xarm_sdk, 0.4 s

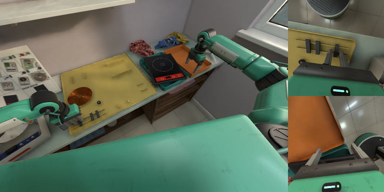R 619 -469 885, 0 0 -100, -100 -7 0, 100. L 369 309 841, 0 -1 -100, -33 95 -1, 24. Base. Camera 124 -14 1361, 54 -11 -83, -20 -98 0
right.set_servo_cartesian([618.6, -469.2, 885.2, -179.9, 0.2, -86.0])
right.set_gripper_position(773)
left.set_servo_cartesian([369.1, 309.1, 840.6, -179.6, 0.0, -161.0])
left.set_gripper_position(183)
base.move(0.0, 0.0, 0.0)

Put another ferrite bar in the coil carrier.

right.set_servo_cartesian([618.8, -469.1, 885.1, -180.0, 0.2, -86.0])
left.set_servo_cartesian([369.7, 309.1, 829.9, -179.7, 0.0, -160.5])
base.move(-0.2, 0.0, 0.0)
